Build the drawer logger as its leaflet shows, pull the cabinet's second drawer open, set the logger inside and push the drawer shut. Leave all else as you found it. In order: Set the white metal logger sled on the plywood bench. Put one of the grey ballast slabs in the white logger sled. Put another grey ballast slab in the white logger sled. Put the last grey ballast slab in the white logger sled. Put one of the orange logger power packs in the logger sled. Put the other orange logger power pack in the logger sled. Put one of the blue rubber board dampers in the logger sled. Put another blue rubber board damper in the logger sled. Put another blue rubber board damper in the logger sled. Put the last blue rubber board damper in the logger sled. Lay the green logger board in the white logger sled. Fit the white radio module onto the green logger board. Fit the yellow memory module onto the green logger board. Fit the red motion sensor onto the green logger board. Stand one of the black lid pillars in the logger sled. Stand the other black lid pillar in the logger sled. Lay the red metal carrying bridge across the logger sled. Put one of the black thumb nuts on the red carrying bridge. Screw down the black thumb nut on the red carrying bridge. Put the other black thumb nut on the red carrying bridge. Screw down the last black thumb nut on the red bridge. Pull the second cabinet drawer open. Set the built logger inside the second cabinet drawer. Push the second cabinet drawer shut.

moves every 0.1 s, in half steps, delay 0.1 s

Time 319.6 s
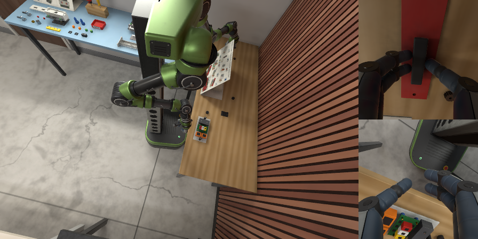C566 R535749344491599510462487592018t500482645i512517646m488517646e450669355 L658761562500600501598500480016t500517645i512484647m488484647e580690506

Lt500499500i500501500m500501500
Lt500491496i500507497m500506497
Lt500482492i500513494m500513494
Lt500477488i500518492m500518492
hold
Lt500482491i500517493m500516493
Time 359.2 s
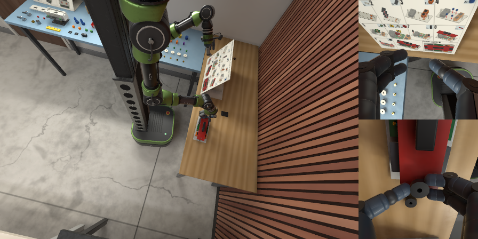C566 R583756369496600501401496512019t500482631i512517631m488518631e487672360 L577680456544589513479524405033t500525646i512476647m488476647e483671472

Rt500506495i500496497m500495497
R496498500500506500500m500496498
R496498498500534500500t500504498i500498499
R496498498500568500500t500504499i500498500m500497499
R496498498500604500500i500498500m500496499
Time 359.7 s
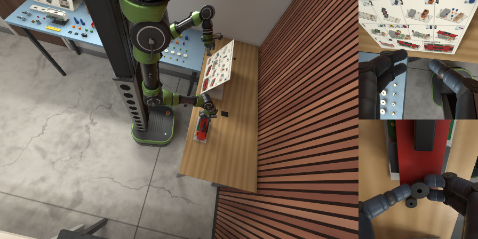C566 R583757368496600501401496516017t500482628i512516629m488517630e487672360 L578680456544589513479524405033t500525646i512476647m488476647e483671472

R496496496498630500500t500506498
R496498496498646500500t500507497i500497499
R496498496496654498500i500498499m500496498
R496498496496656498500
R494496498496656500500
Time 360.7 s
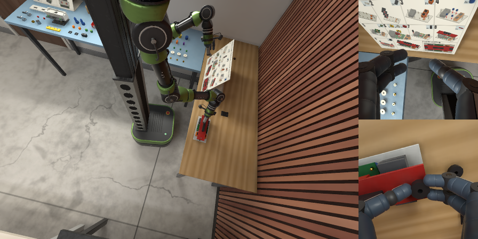C566 R582757369504600504559495581016t500484629i512515630m488518631e512669365 L578680456544589513479524405033t500525646i512476647m488476647e483671472

R494498500500654502500
R494498500500654502500
R494498500502656502500
R496498500502656502500
R496498500502656502500t500504498i500495498m500493497
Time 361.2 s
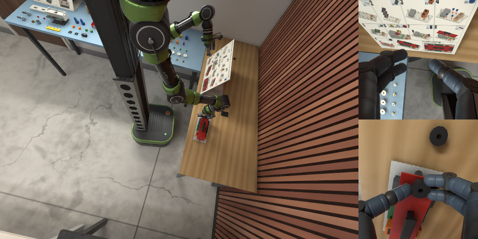C566 R582757369505600499599495487016t500484629i512516630m488518631e516668362 L578680456544589513479524405033t500525646i512476647m488476647e483671472

R496498500502656500500
R496498500502656500500
R496498500502656498500
R496498500502656498500
R498498500502656498500
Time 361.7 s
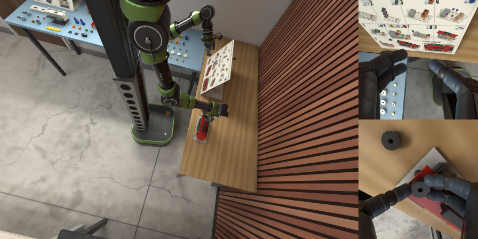C566 R583757369501600495536495407016t500484629i512516630m488517630e505670359 L578680456544589513479524405033t500525646i512476647m488476647e483671472

R498498498502656498500
R498498498502656496500
R498498498500656496500
R498498498500646496500
R498500498500632494500i500497498m500496498
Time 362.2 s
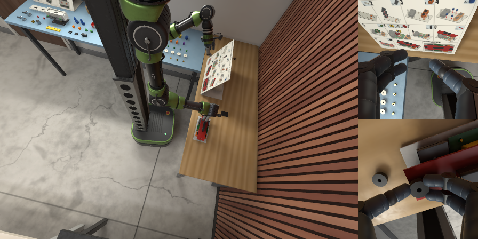C566 R583757369495600496435494424016t500482629i512514630m488515630e491672360 L578680456544589513479524405033t500525646i512476647m488476647e483671472

R500498500500600494500t500503499i500499499m500498499
R500498500500560494500t500501500i500501500m500501500
Rt500499500i500502500m500502500
Rt500497500i500503500m500503500
R500500498498502496500t500496500i500504500m500504500
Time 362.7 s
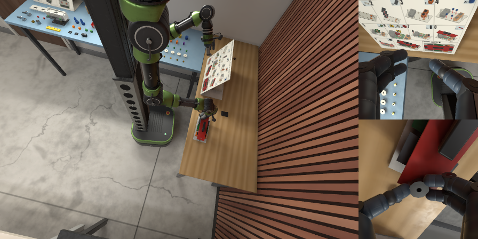C566 R583757369495600500405495469018t500481629i512516630m488517630e487672360 L577680456544589513479524405033t500525646i512476647m488476647e483671472

Rt500494500i500507500m500505500
R500498500t500494500
Rm500503500
Rt500497500
hold
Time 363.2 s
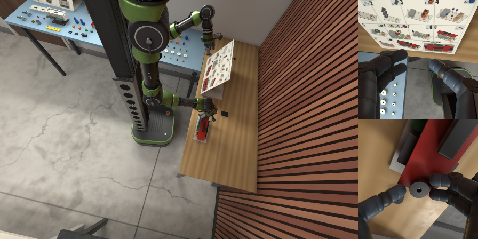C566 R583757369496600499405496469031t500474629i512523630m488522630e487672360 L578680456544589513479524405033t500525646i512476647m488476647e483671472

R498496500500478500500
R496492500500442500500t500501500
R498488500500404500500t500502500
R498488502500374500500
R500490504502358500500t500502500
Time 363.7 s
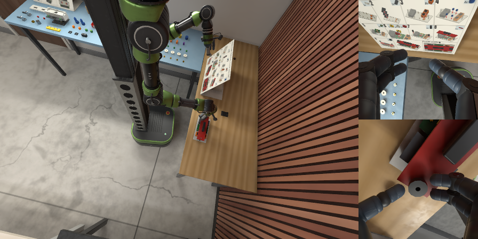C566 R582756369496600497420495440032t500474629i512523630m488523630e489672360 L577680456544589513479524405033t500525646i512476647m488476647e483671472

R500494504502348498500
R504496500504344498500i500501501
R498498500504344502500
R498498500502344502500
R494498498502344502500
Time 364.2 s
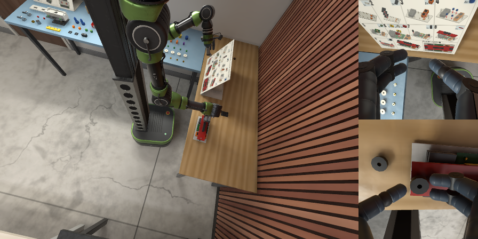C566 R583755369501600495512495401030t500476629i512523630m488522630e504671360 L578680456544589513479524405033t500525646i512476647m488476647e483671472

R494498498500346502500
R494496498500346504500
R494496498498346504500
R496496498498344504500
R496498496498344502500
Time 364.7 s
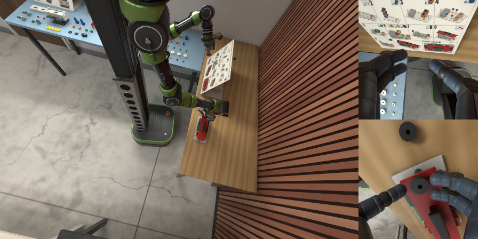C566 R582755369505600498588495454030t500476629i512523630m488523630e514669361 L577680456544589513479524405033t500525646i512476647m488476647e483671472

R498496498498346502500
R498498498498346502500
R498498498498346502500
R498498496498344500500
R500498496498344500500
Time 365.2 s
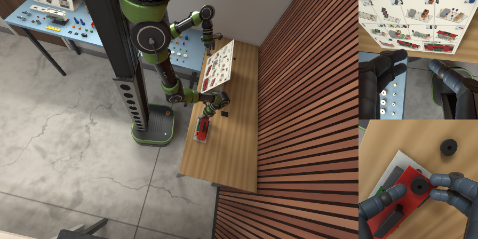C566 R582755369503600504576495564030t500476629i512523630m488523630e513669365 L577680456544589513479524405033t500525646i512476647m488476647e483671472

R500498496498344500500
R500498498498346498500
R500498498498346498500
R500498500498346498500
R500500502498344498500
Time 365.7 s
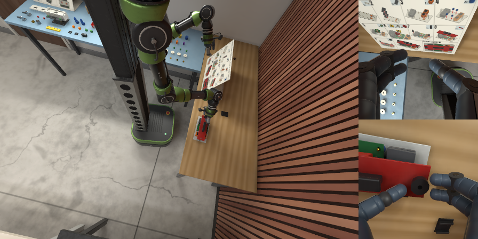C566 R583755368498600505480495598030t500476629i512523630m488523630e499671363 L577680456544589513479524405033t500525646i512476647m488476647e483671472

R500504502500344498500
R500506502502352496500
R500508502502366496500
R502506500502392494500
R504502500502430494500
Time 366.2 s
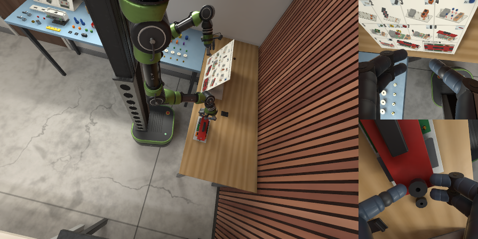C566 R582756369494600501406494533030t500476629i512523630m488523630e488672360 L577680456544589513479524405033t500525646i512476647m488476647e483671472

hold
hold
R498500500
hold
hold
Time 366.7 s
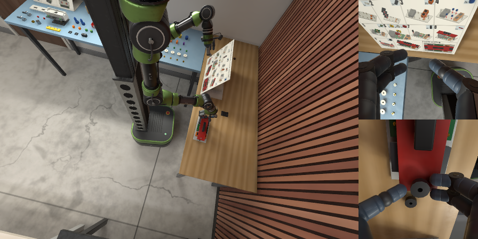C566 R583756369496600500401496512030t500476629i512523630m488523630e487672360 L578680456544589513479524405033t500525646i512476647m488476647e483671472

Rt500502500i500498500m500498500
Rt500510500i500489500m500489500
Rt500511500i500488500m500489500
Rt500502500i500499500m500499500
Rt500502497i500500498m500499498
Rt500505496i500498497m500496497
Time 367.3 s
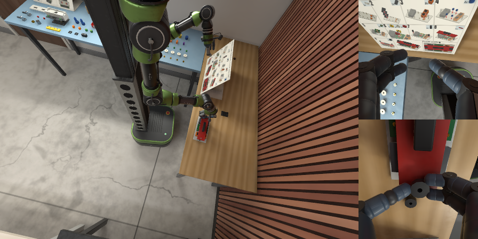C566 R583756368496600501401496512019t500481630i512517631m488518631e487672360 L577680456544589513479524405033t500525646i512476647m488476647e483671472

R498498500500502500500t500506496
R496498500500528500500t500506497i500496498m500495498
R494498500500562500500i500496499
R494498500500598500500m500495498
R494498498500626500500
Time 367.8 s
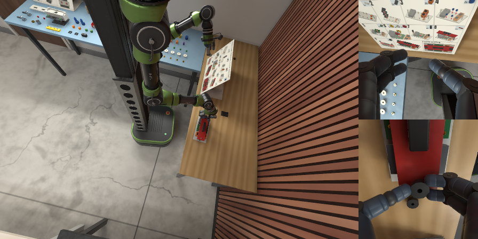C566 R583757368496600502405495530017t500482628i512516630m488517630e488672360 L578680456544589513479524405033t500525646i512476647m488476647e483671472

R496498498498644500500
R496498496496652500500
R496498496496656500500
R494498496496656500500
R494498498496656500500t500506498m500494498
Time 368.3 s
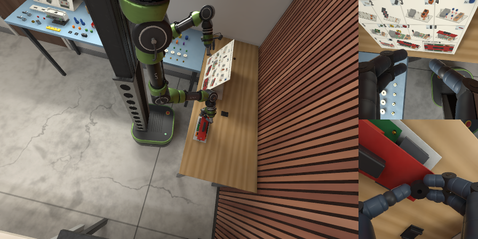C566 R582757368498600505463494593017t500482628i512515630m488517630e498672362 L577680456544589513479524405033t500525646i512476647m488476647e483671472

R494498498498654502500
R494498500498654502500
R494498500498654502500
R494498500498654502500
R494498500500654502500
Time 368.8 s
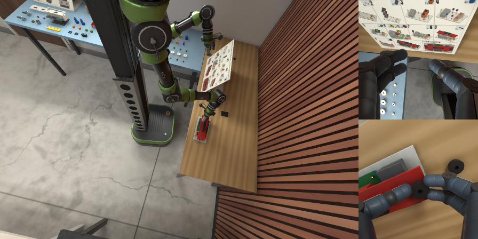C566 R582757369504600503572495569016t500483628i512516630m488518631e514669365 L578680456544589513479524405033t500525646i512476647m488476647e483671472

R494498500500654502500
R494498500502654502500
R496500500502654502500
R496500500502656502500t500504498m500492496
R496500500502656502500
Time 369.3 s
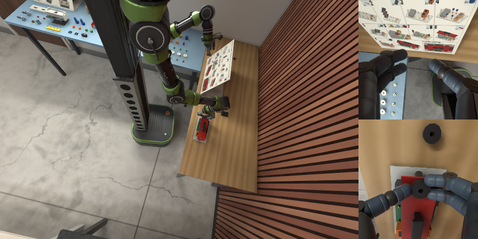C566 R582757369505600499598495481016t500484628i512516630m488518631e516668362 L578680456544589513479524405033t500525646i512476647m488476647e483671472

R496500500502656500500
R496500500502656500500
R496500498502656498500
R496500498502656498500
R496500498502656498500
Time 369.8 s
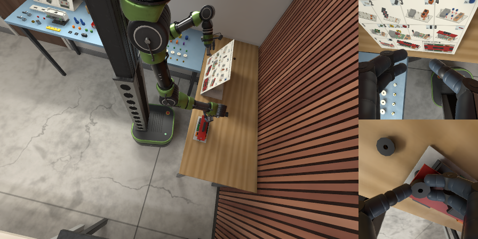C566 R583757369500600495520495402016t500483628i512516630m488518630e503671359 L578680456544589513479524405033t500525646i512476647m488476647e483671472

R498500498500658496500
R498498498500658496500
R500498498500648496500
R500498498500634494500m500496498
R500498498500606494500t500503499i500499500m500498499
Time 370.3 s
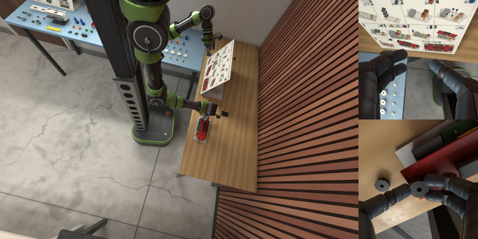C566 R582757369494600497424494435016t500482629i512516630m488515629e490672360 L578680456544589513479524405033t500525646i512476647m488476647e483671472

R502498496499568492500t500502499i500499500m500501500
Rt500500499i500501500m500504501
Rt500499499i500502499m500505501
Rt500498499i500503499m500505501
Rt500497500i500505500m500506501
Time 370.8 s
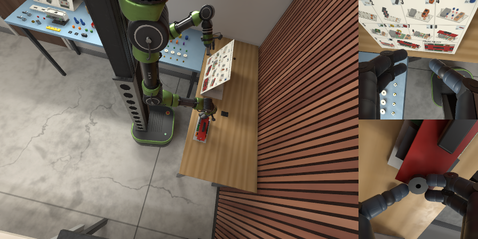C566 R582757370495600500405496468021t500479629i512518630m488516629e487672360 L577680457544589513479524405033t500525646i512476647m488476647e483671472

Rt500497500i500505500
Rm500504501
R500496496498484498500t500499500i500501501
R498492498498450500500
R498488500498412500500
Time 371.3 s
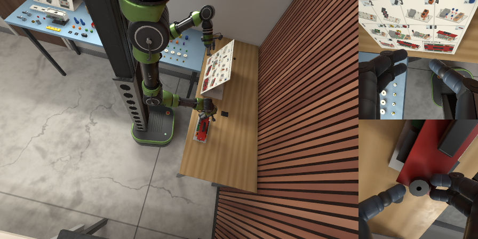C566 R583757369496600499406496465031t500474630i512523631m488522630e487672360 L577680456544589513479524405033t500525646i512476647m488476647e483671472

R498488502500380498500t500501500
R500490504502360498500
R500492504504350498500t500501500
R500494502502346498500
R496498502504344500500i500501500
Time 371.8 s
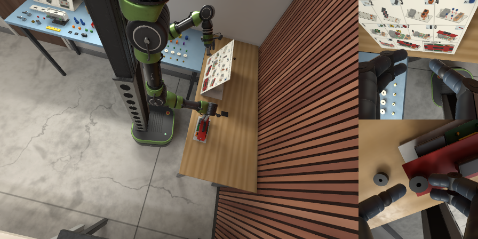C566 R582755369498600495465495406030t500475629i512522631m488523630e497672360 L577680456544589513479524405033t500525646i512476647m488476647e483671472

R494498500502344502500
R494498500502344502500
R494498498500346502500
R496498498500346502500
R496498498498346502500
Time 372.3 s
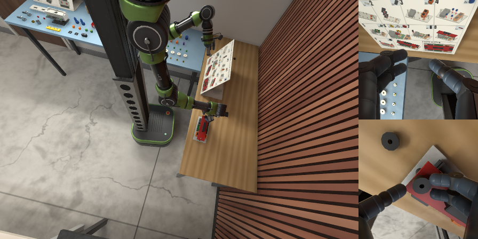C566 R582756369504600497558495419030t500476629i512523631m488523630e508670360 L578680456544589513479524405033t500525646i512476647m488476647e483671472

R496496498498346504500
R496496496498346502500
R498496496498346502500
R498498496498344502500
R498498496498344502500
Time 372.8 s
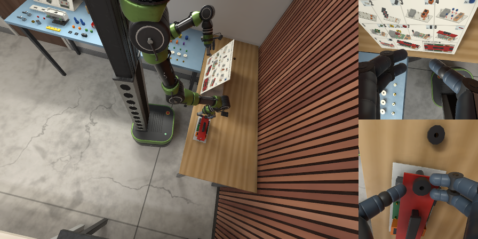C566 R582755369505600502597495522030t500476629i512523631m488523630e515668363 L578680456544589513479524405033t500525646i512476647m488476647e483671472

R498498496498344500500
R500498496498346500500
R500498496498346500500
R502498498498346498500
R500498498498344498500
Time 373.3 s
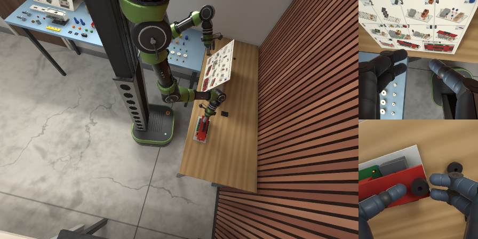C566 R582755368501600505537495593030t500476629i512523631m488523630e508670364 L577680456544589513479524405033t500525646i512476647m488476647e483671472

R500498500498344498500
R500498502500344498500
R500502502500344498500
R502506502502350496500
R502508502502362496500
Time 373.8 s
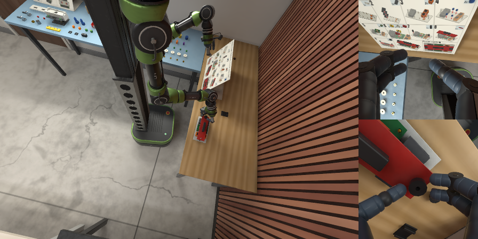C566 R582756368494600503428494569030t500476629i512523631m488523630e491672361 L577680456544589513479524405033t500525646i512476647m488476647e483671472

R502508502502384494500
R504504502502422494500
hold
hold
hold
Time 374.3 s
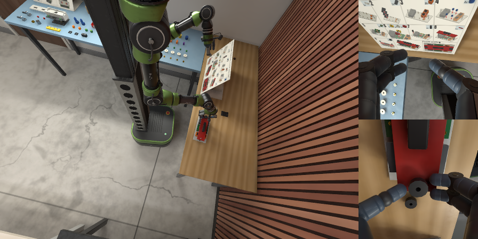C566 R583757369495600500401495513030t500476629i512523631m488523630e487672360 L578680456544589513479524405033t500525646i512476647m488476647e483671472

hold
hold
R498498498
R498498496t500504500i500495500m500496500
Rt500512500i500488500m500488500
Rt500501500i500499500m500499500
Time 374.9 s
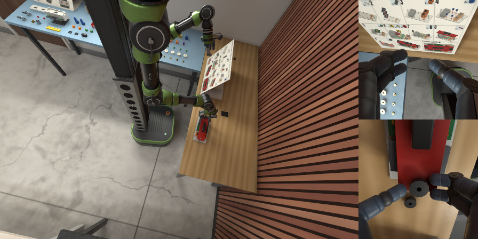C566 R583757369496600500401496512029t500477629i512522631m488522631e487672360 L578680456544589513479524405033t500525646i512476647m488476647e483671472

Rt500504498i500497498m500497498
Rt500505496i500497497m500497497
Ri500495498m500495498
R498498500500506498500t500504499i500498500m500497500
R496498500500534500500t500504499i500498500
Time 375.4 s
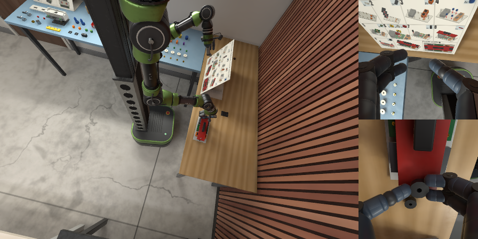C566 R583757368496600501401496512017t500482628i512516629m488516629e487672360 L578680456544589513479524405033t500525646i512476647m488476647e483671472

R496498498500568500500m500497499
R496498498500602500500t500505498i500497499m500496499
R498498496500626500500t500507497i500497499
R498498496498642498500
R496498496498650498500
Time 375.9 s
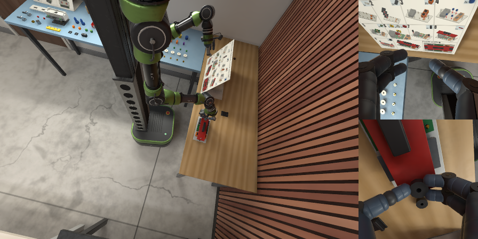C566 R583757368496600504422494563016t500482629i512515630m488516630e492672361 L578680456544589513479524405033t500525646i512476647m488476647e483671472

R496498496496654498500m500496498
R494498496498656500500
R494498496498656502500
R494498498498654502500
R494498498498654502500t500505498
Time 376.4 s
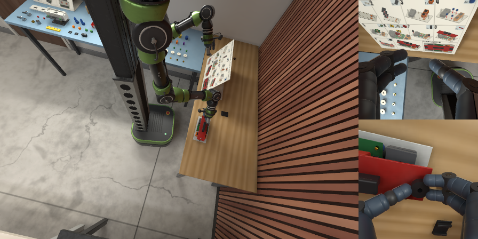C566 R582757368502600505518494598015t500484629i512515630m488517630e507670364 L578680456544589513479524405033t500525646i512476647m488476647e483671472

R494500500500654502500t500504498
R494498500500654502500t500505497i500496498
R494498500500654504500m500494497
R494498500500654504500
R496498502502654502500t500504498
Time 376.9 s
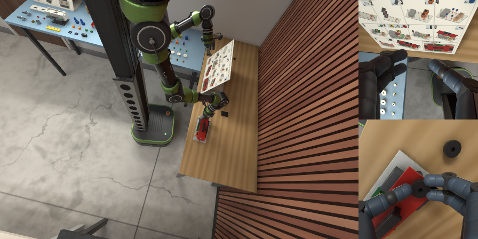C566 R582757369505600501595495531015t500484628i512516630m488517630e517668363 L578680456544589513479524405033t500525646i512476647m488476647e483671472

R496498502502654502500
R496498500502654500500
R498498500502656500500
R498498500502656500500
R498498500502656500500
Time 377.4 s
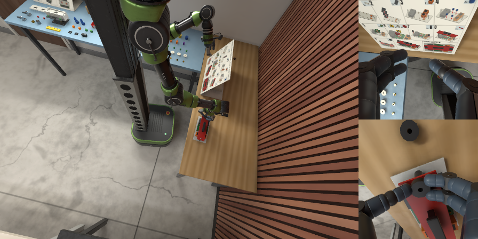C566 R582757369503600496573495432015t500484628i512516630m488516630e511669360 L578680456544589513479524405033t500525646i512476647m488476647e483671472

R498498500502656500500
R498498500502656498500
R498498500502656498500
R498498498502656496500
R498498498500656496500
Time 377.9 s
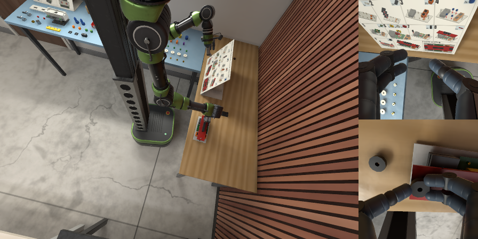C566 R583757369498600495485495401015t500483628i512516630m488516630e500671360 L578680456544589513479524405033t500525646i512476647m488476647e483671472

R498496498500648496500
R498496498500634496500
R500496498500604494500t500503498i500498499m500498499
Rt500502499i500499499m500501500
R504498494498530494500t500501499i500500499m500504501
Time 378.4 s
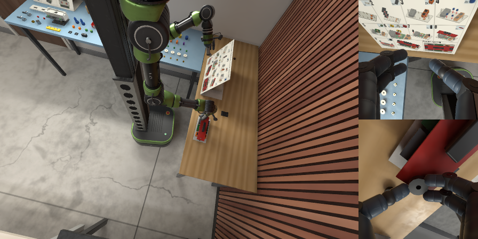C566 R582757369494600500408494461018t500480630i512517630m488513628e487672360 L577680457544589513479524405033t500525646i512476647m488476647e483671472

Rt500500499i500501499m500506501
Rt500498499i500502499m500506501
Rt500497499i500505500m500506501
Rt500497499i500505500
Rt500498500m500503501
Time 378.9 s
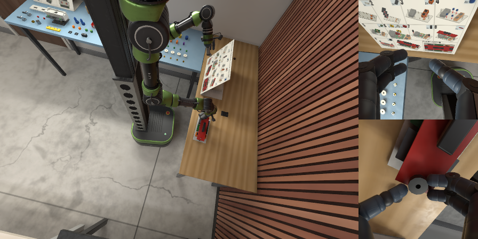C566 R582757369495600500405495469027t500476629i512521630m488520630e487672360 L578680456544589513479524405033t500525646i512476647m488476647e483671472

R502494496498480498500
R500490498498446498500t500499500
R500488498500408498500m500501500
R498488500500378498500t500501501i500500501
R500490502502358498500
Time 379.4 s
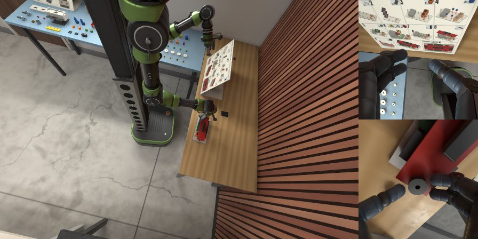C566 R582756368495600498415495448032t500474629i512523630m488522631e488672360 L577680456544589513479524405033t500525646i512476647m488476647e483671472

R500492504502350498500t500502500
R502494500502346496500
R498498500504344500500i500501500
R496498500502344500500
R496496498502344502500
